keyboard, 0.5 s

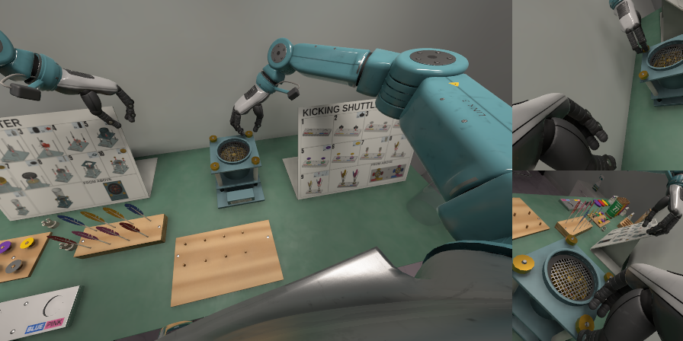R -25 367 448, 0 100 0, -97 0 -24, 29, tips 15 25 124, 21 69 126, 4 69 125. L -358 283 385, 0 100 0, -57 0 -82, 19, tips 15 -30 125, 21 -64 126, 4 -64 125. Base. Head -19 53. Camera 536, 0 80 60, 100 0 0

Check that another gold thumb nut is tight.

R> f13 e4 x1
